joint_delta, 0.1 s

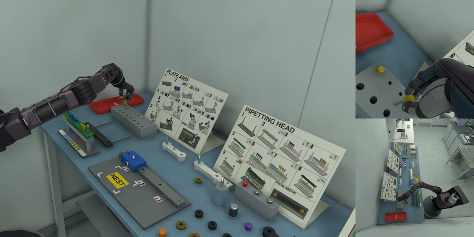R joints 116 31 -118 65 91 -58 43, 668 -207 128, 1 0 -100, 99 -14 1, 8, tips 13 27 105, 20 47 106, 6 48 106, -8 34 53, -18 33 48. Torso joints 532. Base. Camera -433 -1224 800, 75 48 -45, 56 -82 7

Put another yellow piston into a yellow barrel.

R500501501501502498499492t500504499i500498500m500498500r500500500l500500500 B500500500
